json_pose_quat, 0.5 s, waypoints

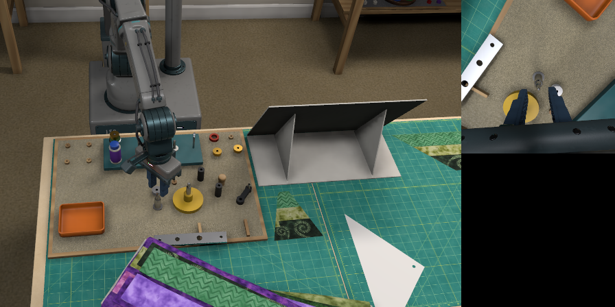R 555 50 95, 0 0 -100, -76 -65 0, 30. Base. Camera 1443 -17 1223, -65 18 -74, 16 98 9
{"arm": {"position": [0.555, 0.050, 0.095], "rotation": [0.000, -0.907, 0.421, 0.001], "gripper": 0.030}, "base": [0.000, 0.000, 0.000]}

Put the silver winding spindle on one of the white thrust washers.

{"arm": {"position": [0.556, 0.048, 0.038], "rotation": [0.001, -0.907, 0.420, 0.000]}}
